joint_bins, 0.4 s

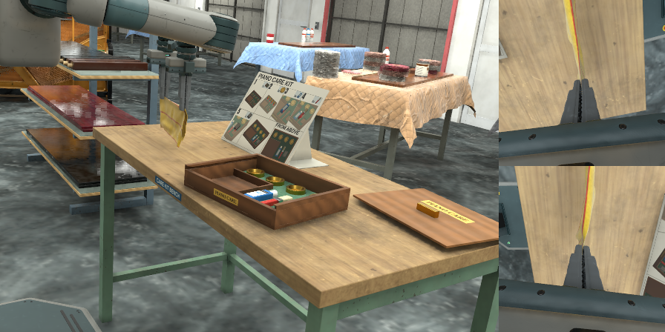R joints 80 15 -90 97 80 -88 1, 569 8 160, 0 0 -100, 99 -15 0, 2. L joints 86 41 -97 104 84 -81 -32, 592 214 161, 0 1 -100, -99 10 1, 2. Torso joints 843. Base. Camera -317 -1676 526, 55 79 -28, 83 -55 9

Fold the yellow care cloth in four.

128 128 128 128 128 128 128 0 128 128 128 128 128 128 128 0 128 128 128 128
